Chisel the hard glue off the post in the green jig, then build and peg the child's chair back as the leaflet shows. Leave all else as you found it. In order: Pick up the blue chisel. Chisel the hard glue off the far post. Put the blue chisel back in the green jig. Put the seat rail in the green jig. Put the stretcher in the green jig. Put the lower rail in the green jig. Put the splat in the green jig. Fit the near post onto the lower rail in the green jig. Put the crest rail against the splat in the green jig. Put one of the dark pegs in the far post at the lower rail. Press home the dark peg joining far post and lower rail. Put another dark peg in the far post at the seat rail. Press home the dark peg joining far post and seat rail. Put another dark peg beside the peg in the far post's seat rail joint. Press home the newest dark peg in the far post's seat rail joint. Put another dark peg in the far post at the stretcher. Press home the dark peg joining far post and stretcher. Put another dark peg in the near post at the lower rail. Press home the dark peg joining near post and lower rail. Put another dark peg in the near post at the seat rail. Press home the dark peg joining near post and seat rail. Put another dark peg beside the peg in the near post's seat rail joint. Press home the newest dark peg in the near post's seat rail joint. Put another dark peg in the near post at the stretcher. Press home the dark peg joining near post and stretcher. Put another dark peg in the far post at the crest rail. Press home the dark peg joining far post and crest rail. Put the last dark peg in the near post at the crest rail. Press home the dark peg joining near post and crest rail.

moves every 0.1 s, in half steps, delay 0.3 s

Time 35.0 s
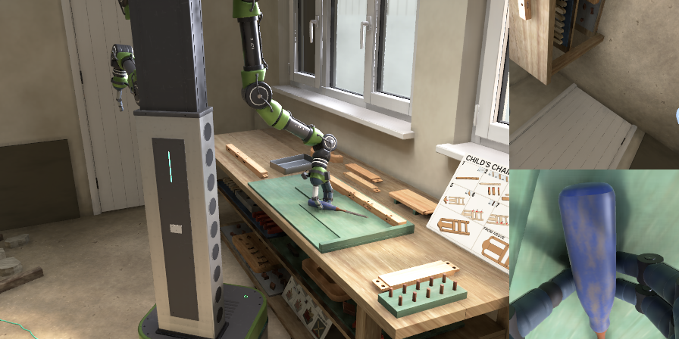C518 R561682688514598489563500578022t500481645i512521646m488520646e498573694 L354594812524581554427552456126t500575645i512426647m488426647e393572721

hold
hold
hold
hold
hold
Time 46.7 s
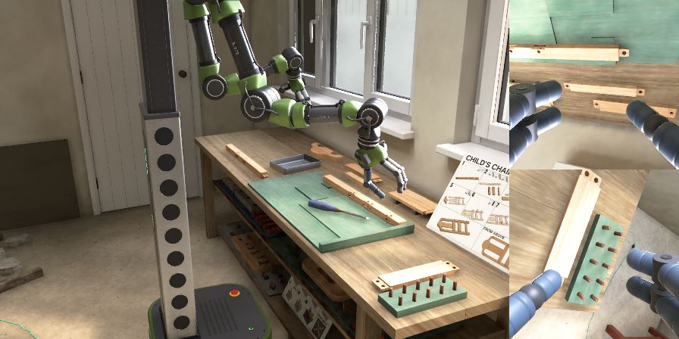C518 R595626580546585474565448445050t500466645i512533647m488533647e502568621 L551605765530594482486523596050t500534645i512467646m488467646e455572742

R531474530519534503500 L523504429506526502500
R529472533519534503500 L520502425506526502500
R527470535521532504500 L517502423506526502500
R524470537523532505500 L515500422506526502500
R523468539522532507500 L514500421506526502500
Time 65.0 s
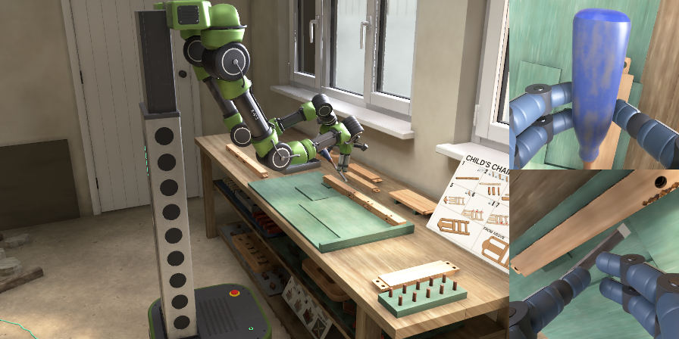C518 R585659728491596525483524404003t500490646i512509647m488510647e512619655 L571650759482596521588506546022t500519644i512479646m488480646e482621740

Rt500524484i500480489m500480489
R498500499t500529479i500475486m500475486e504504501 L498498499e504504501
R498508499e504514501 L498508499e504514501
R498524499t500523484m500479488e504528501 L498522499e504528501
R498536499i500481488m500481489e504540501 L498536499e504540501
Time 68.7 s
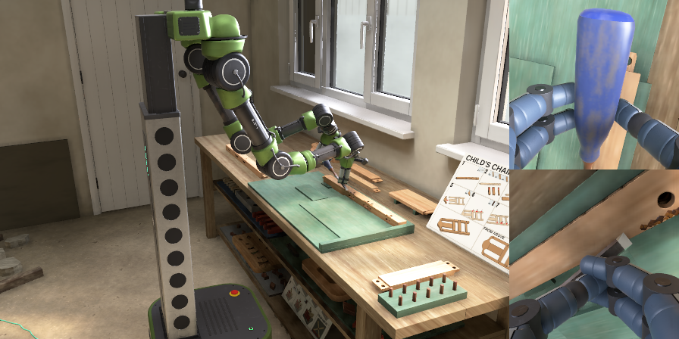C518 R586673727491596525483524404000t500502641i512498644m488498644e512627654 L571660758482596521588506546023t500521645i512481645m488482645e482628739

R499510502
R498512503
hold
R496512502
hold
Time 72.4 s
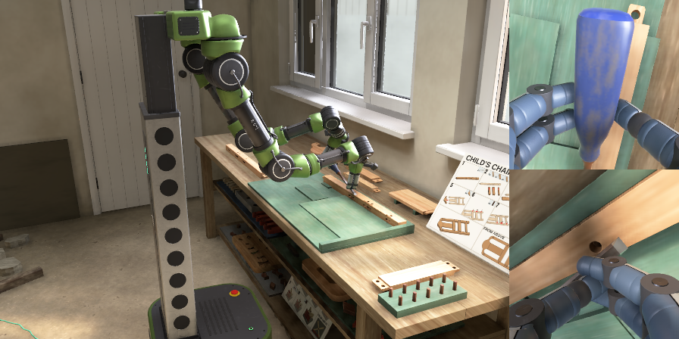C518 R592674712491596525483524404000t500504641i512496643m488499644e514627649 L577659744482596521588506546022t500521645i512481645m488482645e488625734

Rt500501499i500499500m500496498
Rt500502499
Rt500503499i500498500m500495498
R496508499t500508496i500494498m500491496
Rt500507496i500495498m500492496
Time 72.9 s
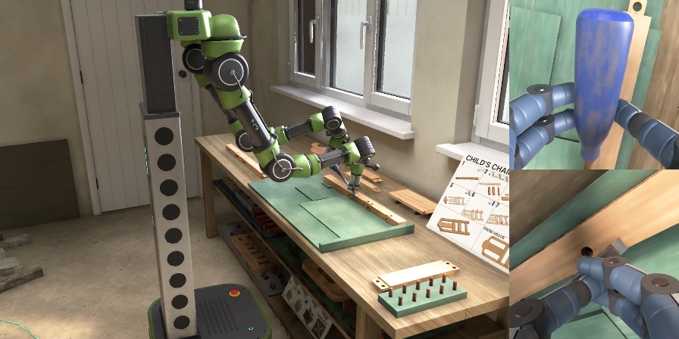C518 R593674710491596525483524404000t500504640i512496643m488499644e514627649 L578659742482596521588506546022t500521645i512481645m488482645e489625733

R495508497t500502499i500499499m500496498 L502500494
R497510491t500501500i500500501m500497499 L503500488
R497508486t500505498i500497499m500494497 L503502481
R499508483t500508495i500494497m500491495 L506502476
R500508481501500503500t500504498i500497499m500494497 L508504474
R500508481t500504498 L508502474
R500508481t500508496i500494497m500491496 L508502474
R499508483 L506500476
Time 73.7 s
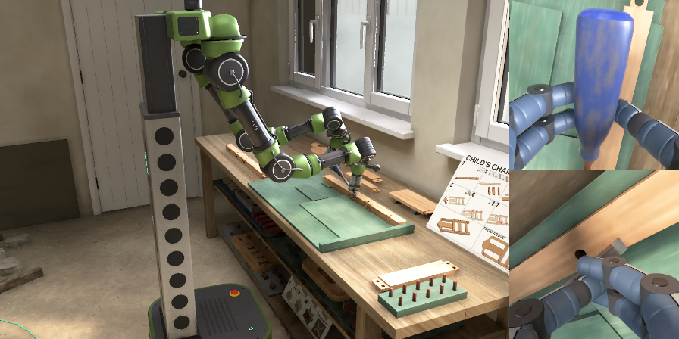C518 R594674708491596525483524404000t500505640i512496643m488499644e514627648 L579659740482596521588506546022t500520645i512481645m488482645e490624733

R499508483t500507497i500495498m500492496 L506500476
R500510481t500504498i500497499m500494497 L508500474
R501510479t500503499m500495498 L508500474
R501510479t500502499i500498499m500496498 L508498474
R499510483i500497499m500495497 L506498480
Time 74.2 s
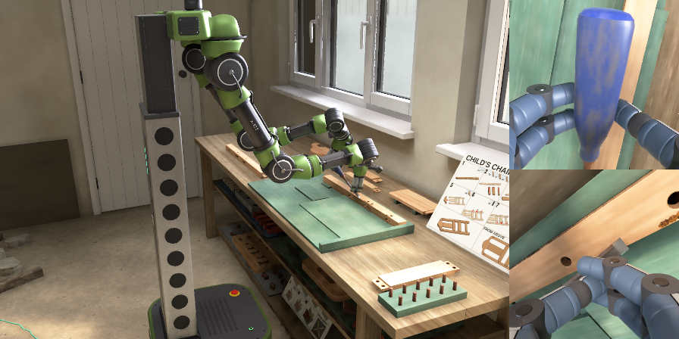C518 R595674704491596526483524404000t500505640i512496643m488499644e514627647 L580660736482596521588506546022t500520645i512481645m488481645e491623731

Rt500503498m500494497 L503498485
Rt500507496i500494497m500491495 L501498491t500469484i500525489m500524490
Rt500510494i500492496m500489494
Rt500512493i500491495m500488493
hold
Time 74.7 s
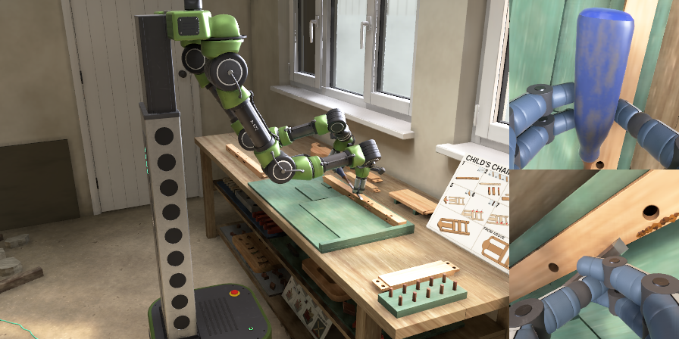C518 R596674700491596526483524404000t500505640i512496642m488499644e515627645 L581660733482596521588506546022t500520645i512481645m488481645e492622730

Rt500511493m500488494
R496510495i500491496 L501498491
R498508492m500489494 L504498486
R500508488t500510494i500492496 L505498482
R500508488m500490495 L506498480
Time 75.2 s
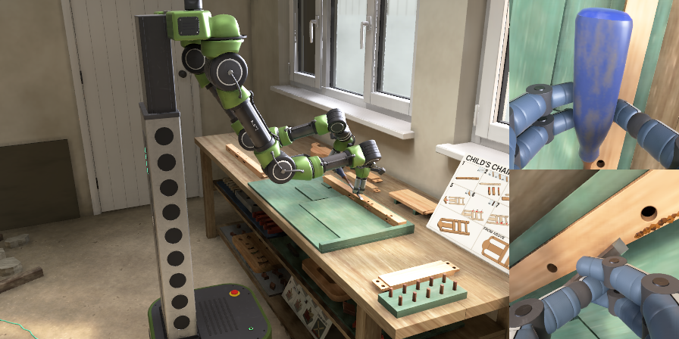C518 R596674700491596526483524404000t500505640i512496642m488498643e515627645 L581660732482596521588506546022t500520645i512480646m488481646e492622729

R499508487 L506498480
R499506487 L506498480
R499506487 L506498480
R499506487t500509495 L506500480
R499508487 L507500478
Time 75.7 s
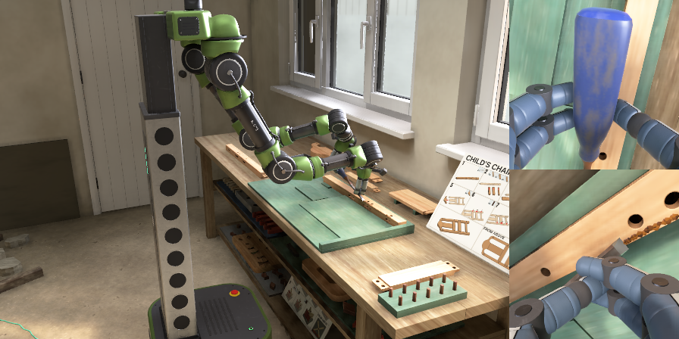C518 R597674697491596526483524404000t500505640i512496642m488498643e515627645 L582660729482596521588506546022t500520645i512480646m488481646e494621728

R499508487i500493497 L509500479
R500508488 L507500478
R500508488 L506500480
R500508486t500508496m500491496 L506500480
R501508484i500494497 L507500478
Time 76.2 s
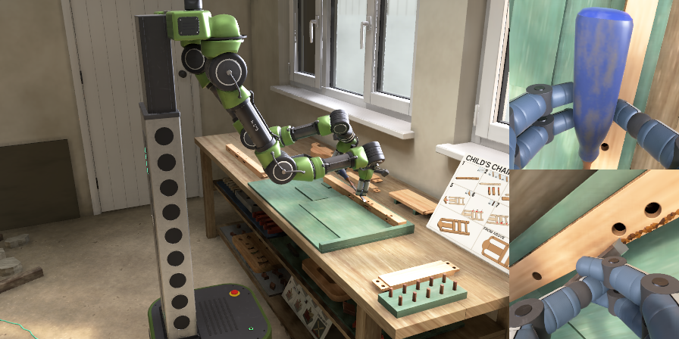C518 R598674694491596526483524404000t500505640i512496642m488498644e516627644 L583659726482596521588506546022t500520644i512480646m488481646e495620727

R501508484t500507496m500492496 L507498478
R500510486t500504498i500497499m500494497 L506498480
R499510487 L506498480
R500510488t500505497i500496498m500493496 L504498479
R500510488t500506497i500495498m500492496 L506498480
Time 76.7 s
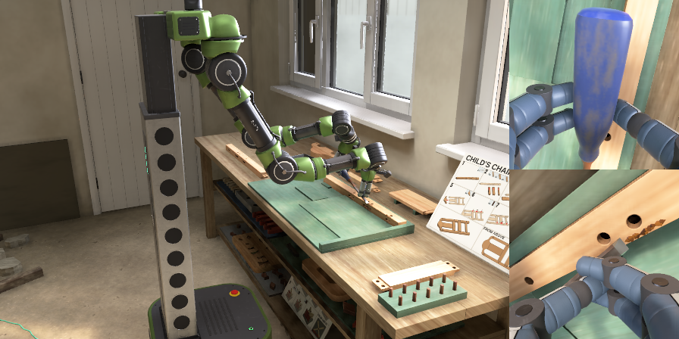C518 R600674691491596526483524404000t500505640i512496642m488498644e517627642 L585660723482596521588506546022t500520644i512480646m488481646e496619725

R500510488t500508495i500494497m500491495 L506498480
R502510487t500510494i500492496m500489494 L509498479
R500510486 L509498479
R500510486t500511494i500491496m500488494 L509498479
R502508487 L506498480
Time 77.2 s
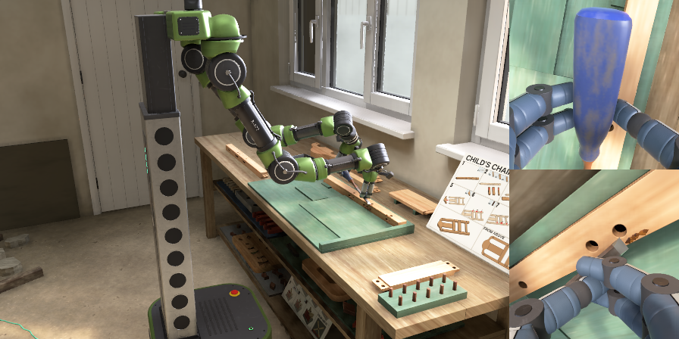C518 R601674688491596526483524404000t500505640i512496642m488498644e518626642 L586659720482596521588506546022t500520644i512480646m488481646e498618724

R500508488t500510494i500492496m500489494 L506498480
R499510487t500505497i500496498m500493497 L506500480
R499510487t500504498m500494497 L506500480
R499510487t500507496i500495497m500492496 L506500480
R499508487t500509494i500492496m500489494 L506500480
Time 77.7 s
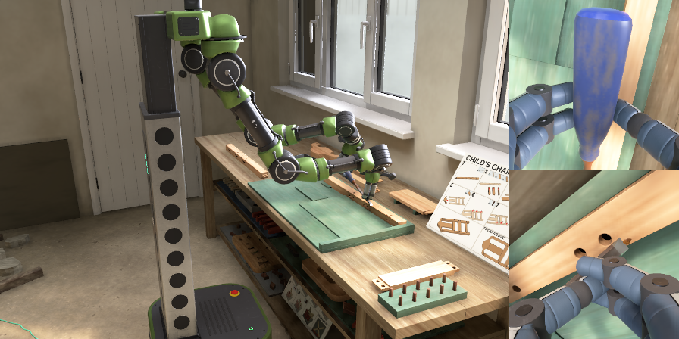C518 R602674685491596526483524404000t500505640i512496642m488498644e519626641 L587659716482596521588506546022t500520644i512480646m488481646e500616722

R499508487t500510494 L506500480
R499508483t500518487i500484491m500482489 L508500477
R500508478t500515490i500487493m500485491 L509498472
R502506475t500512493i500490495m500488494 L511496469
R503506473t500508496i500493497m500491496 L512496467
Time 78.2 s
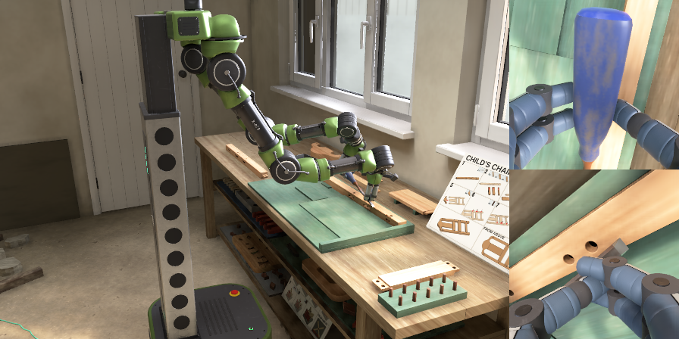C518 R603675681491596526483524404000t500505640i512496642m488498643e519626640 L588659713482596521588506546022t500520644i512480646m488481646e501615720

R505506474t500505498i500496499m500494498 L512496470
R506508476t500501500i500499500m500497499 L512498470
R506508476t500497502i500502501m500500501 L511498469
R506510476t500495503i500504502m500502501 L509500468t500470485m500526488
R506510476t500493504i500506503m500503502 L510500466
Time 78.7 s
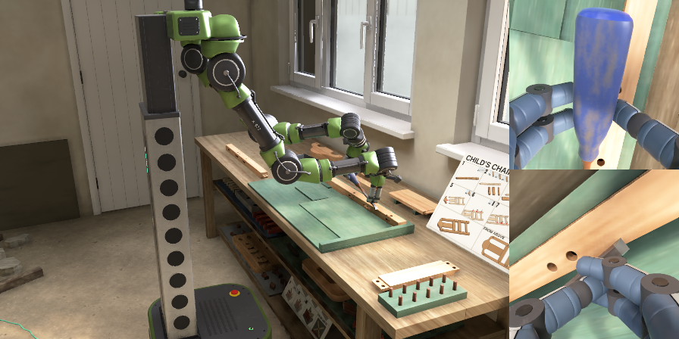C518 R605674676491596526483524404000t500505640i512496642m488498644e521625638 L591659708482596521588506546022t500520644i512480646m488481646e504611718

R506510476t500494504i500505503m500502501 L509500468
R504510476t500495503i500504503m500501500 L511500469
R504510476 L511498469
R502508475m500499500 L512500467
R502508475t500497502i500503502 L511500469
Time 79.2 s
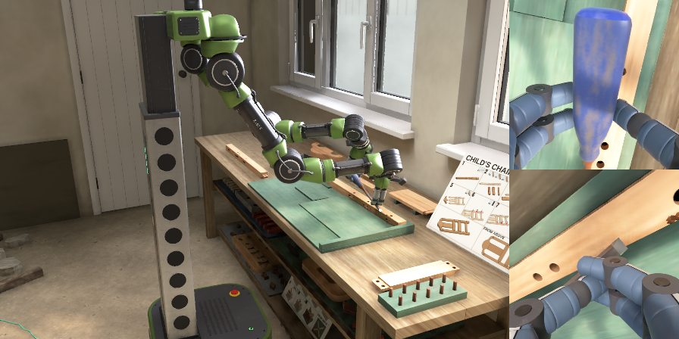C518 R608674670491596526483524404000t500504640i512497642m488500645e523624636 L593659702482596521588506546022t500520644i512480646m488481646e507608714

R499508483 L508500477
R497508493
hold
hold
Ri500502502m500498499
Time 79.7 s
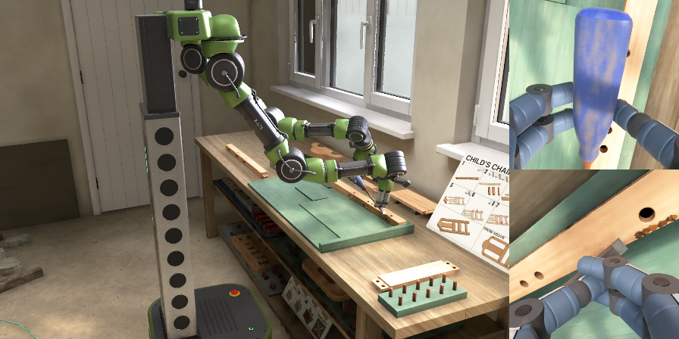C518 R610674665491596526483524404000t500504640i512496642m488500645e525623634 L595660697482596521588506546022t500520644i512480646m488481646e509603711

Rt500498502
R494508501 L500498493
R497508498 L502498489
R499510494t500497502 L504498486
R500510493m500499500 L507498483
R499510490 L505498482
R498510489 L505498482
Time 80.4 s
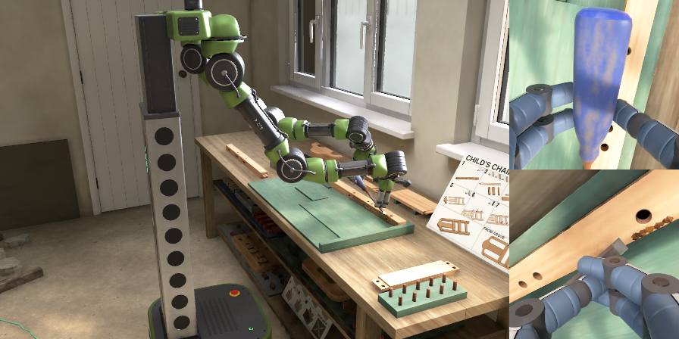C518 R610674664491596526483524404000t500505641i512497643m488500645e525622634 L595660696482596521588506546022t500520644i512480646m488481646e510603711

R498510489 L505498482
R499510487m500498499 L505496482
R499510487t500498501 L505498482
R500510488 L506498480
R499510490t500500501i500500501m500496498 L507498483
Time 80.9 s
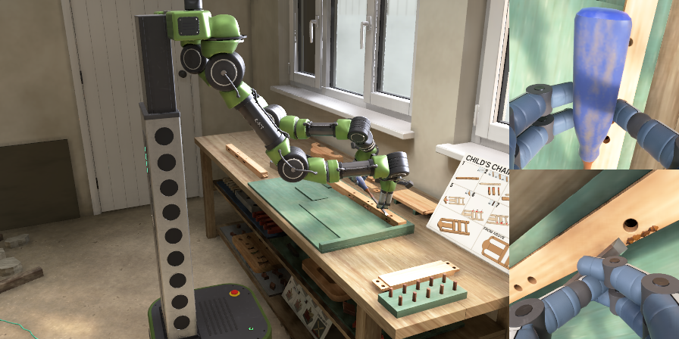C518 R611674662491596526483524404000t500504641i512496643m488500645e527621633 L596660694482596521588506546022t500520644i512480646m488481646e511600709

R499508490t500502500i500499500m500495498 L507498483
R499508490t500502499 L504498483
R499510490t500499501i500501501m500497499 L505498482
R499510490m500498499 L505498482
R499508490t500501500i500499500m500496498 L505498482
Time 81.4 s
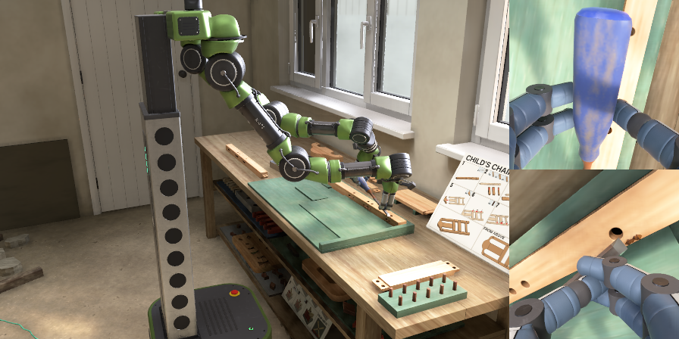C518 R612674659491596526483524404000t500504641i512496643m488500644e528621631 L597659691482596521588506546022t500520644i512480646m488481646e513596707

R499508490 L505498482
R499508490t500502499i500498500m500495498 L503498481
R498510489t500503498i500498499m500494497 L502500482
R498510489 L503498481
R497508491t500504498i500497499m500493497 L501500484
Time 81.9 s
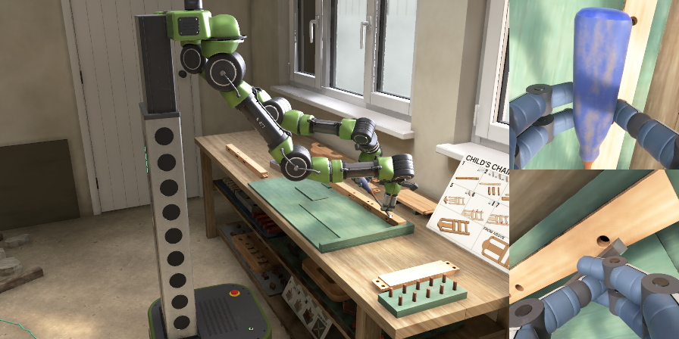C518 R613674656491596526483524404000t500504641i512496643m488499645e529620630 L598659688482596521588506546022t500520644i512480646m488481646e516592705

Rt500511494i500492496m500488494 L500498488e510482492
Rt500512493i500490495m500487493
Rt500508495i500493497m500491495
R492508505t500518487i500484491m500482489
Rt500515490i500487493m500485491
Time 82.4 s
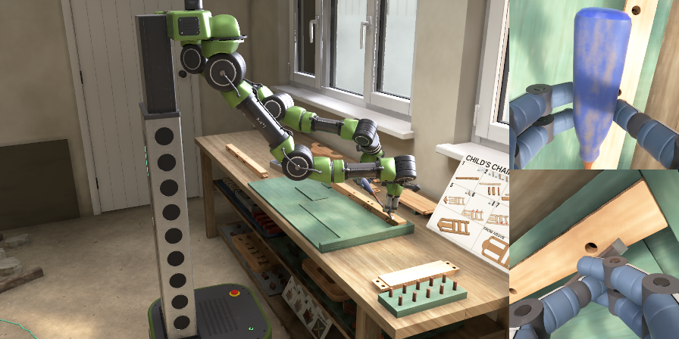C518 R614674653491596526483524404000t500505640i512496642m488499644e530619629 L599660685482596521588506546022t500520644i512480646m488481646e517587703

R492506505t500512493i500490495m500488493
R494498501t500508496i500493497m500491496 L497490501
R495486497t500504498i500496498m500494497 L493484503
R497472491t500501500i500499500m500497499 L482484505496496499500
R499460480t500493504i500505503m500503502 L467488507492492497500
R497458465t500494503 L450496508490490493500
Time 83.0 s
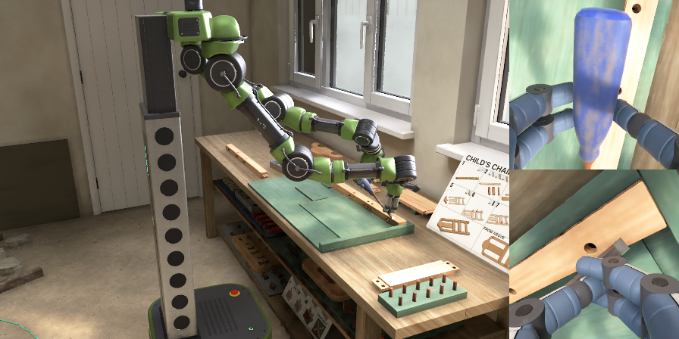C518 R614674653491596526483524404000t500505640i512496642m488498644e530619629 L599659685482596521588506546022t500520644i512480646m488481646e517588703

R493464452t500494503i500506503m500503501 L438504507488488492500
R491472441t500493503i500506502m500504501 L432510506488486492500
R491476434 L433510504488484492500
R490480431t500495503i500504502m500502501 L433510504488484492500
R489480433t500498501i500501501m500499500 L433508507488486492500
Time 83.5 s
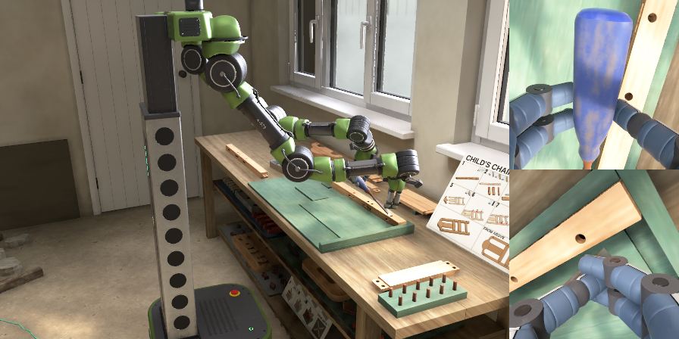C518 R614668648490596526483524404000t500503642i512498644m488499645e530619627 L593658685484598515586506550022t500520644i512480646m488481646e509602707

R489480433 L433508507487486494500
R490480431t500495503i500504502m500502501 L435508505487486494500
R492482435t500494503 L437508504489486495500
R493484441i500505502m500503501 L443510503490488493500
R493486452t500492503i500506502m500504501 L453508503492490495500
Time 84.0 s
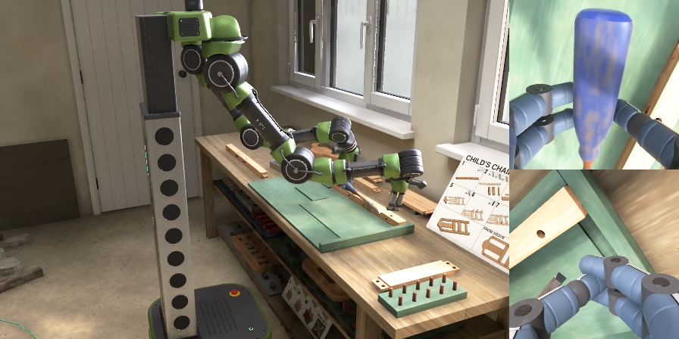C518 R612664633490596526483524404000t500503642i512498644m488500645e530618621 L580660686490599505581506559022t500520644i512480646m488481646e495617713

R492488464t500493503 L462506504493492496500
R494490480t500496502i500503501m500501500 L475502502
Rt500501500i500499500m500497499
R498496499i500499499 L494498501
Rt500499500i500500501m500498499
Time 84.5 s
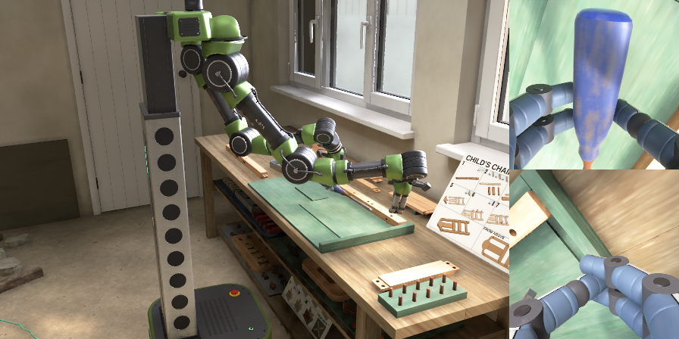C518 R611661621490596526483524404000t500503642i512498644m488500645e531617616 L569662686494600497576507565022t500520644i512480646m488481646e484625717

Rt500495503i500504502m500502501
Rt500496502i500503501m500501500
Rt500497502
Rt500495503i500504502m500502501
R496498502t500498501i500501501m500499500 L498498503
Rt500497502i500502501m500500499 Lt500471486i500526488
Rt500492503i500506502m500504501
R498496503t500492504m500504502
Rt500497501i500501500m500499500
Rt500502499i500497499m500495498
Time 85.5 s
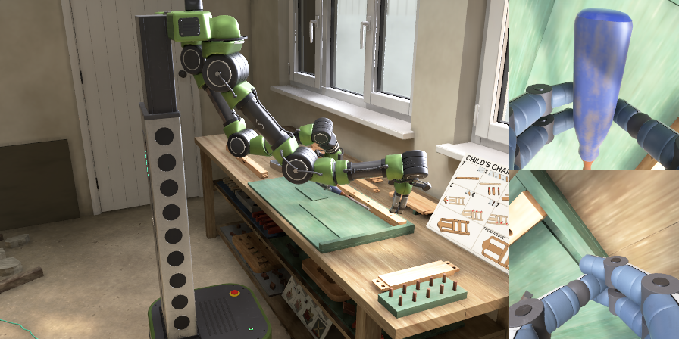C518 R611660620490596526483524404000t500503642i512498644m488500645e531617616 L567663686494600496575507566022t500520644i512480646m488481646e483626718

Rt500499500i500499500m500498499
R497498501t500500501m500498499
R497496501t500498501i500502500m500500499 L497496501
R497486501i500502501m500500499e503488499 L497486501e503488499
R497472501t500494503i500504502m500503501e503472499 L497472501e503472499
R497454501t500503498i500497498m500495497e503456499 L499454502e503456499
R496440502m500495498e503448499 L499440502e506446499
R496434502t500502499i500498499e503444499 L499434502e506444499
R496436502t500507496i500494497m500492496e503444499 L497436501e504444498
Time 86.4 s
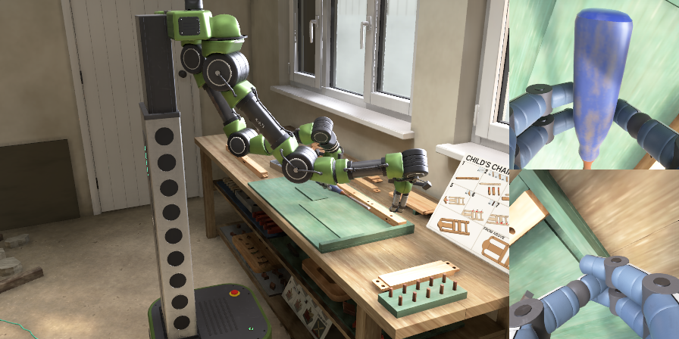C518 R611659620490596526483524404000t500503641i512498644m488500644e531615616 L567661686494600496575507566022t500520644i512480646m488481646e483624718

R497442501t500506497e503444499 L497442501e503444499
R499442502t500504497i500496498m500494497e503444499 L497444501e503446499
R499446502t500503498i500497499m500495498e503446499 L497446501e503446499
R497448501t500504498e503446499 L497448501e503448499
R497450501t500507496i500495497m500493496e503446499 L496448502e502448501
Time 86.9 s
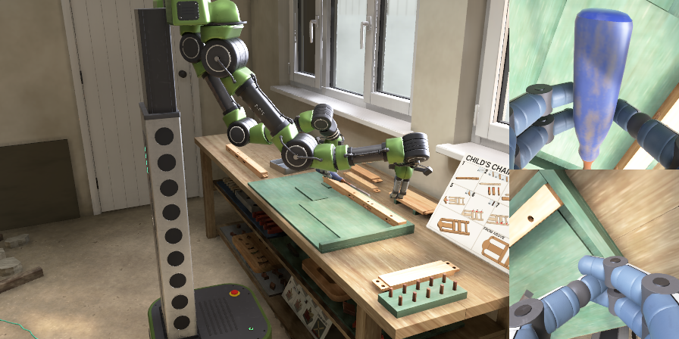C518 R611647621490596526483524404000t500504641i512497643m488499644e531604616 L567650686494600496575507566022t500520644i512480646m488481646e484613717

R497448501t500504499i500498499m500495498e503446499 L496448502e502446501
R497450501t500502499i500499499m500497498e503446499 L496450502e502446501
R497458501e502446501 L499458502e502448501
R496474502t500498501i500502501m500499500 L499474502
Rt500504498i500497499m500495498
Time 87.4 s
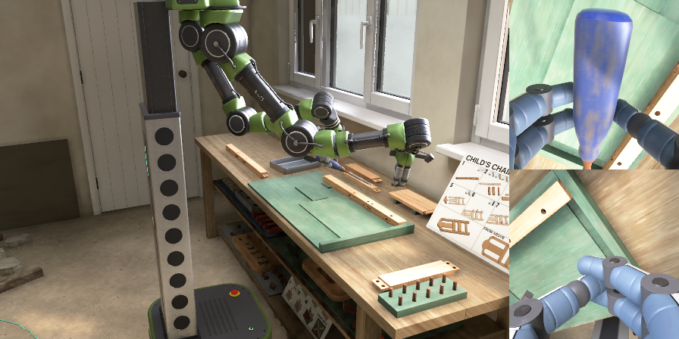C518 R611636620490596526483524404000t500503641i512497643m488499644e531593616 L567638686494600496575507566022t500520644i512480646m488481646e483602717

Rt500505497i500496498m500494497
R499496502t500502499i500499499m500497498
Rt500500501i500500501m500498499
Rt500503499i500498499m500496498
Rt500502499i500498499m500496498
